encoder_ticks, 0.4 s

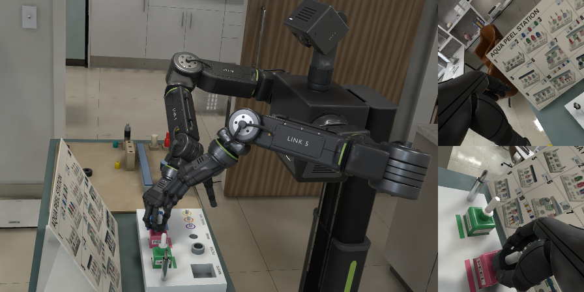R joints 100 6 -117 100 56 -47 77, 474 114 99, -1 0 -100, 79 61 -1, 25, tips 11 19 104, 20 57 105, 5 58 105, -9 34 48, -18 35 44. L joints -4 104 17 123 85 -63 42, 454 343 290, 0 0 -100, -100 0 0, 81, tips 13 10 103, 18 -89 104, 3 -90 105, -11 -90 102, -24 -88 86. Torso joints 783. Base. Camera 678 1288 836, -25 -88 -39, -97 23 11
3190,2118,719,3188,2686,1519,2919,25,11,19,104,20,57,105,5,58,105,-9,34,48,-18,35,44,2004,3236,2239,3453,3019,1328,2523,81,13,10,103,18,-89,104,3,-90,105,-11,-90,102,-24,-88,86,783,0,0,2048

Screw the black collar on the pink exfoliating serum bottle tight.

3143,1977,773,3088,2739,1117,3380,10,13,31,102,19,52,104,5,52,103,-9,35,47,-18,35,43,2003,3235,2238,3452,3018,1329,2522,81,13,10,103,18,-89,104,3,-90,105,-11,-90,102,-24,-88,86,784,0,0,2048
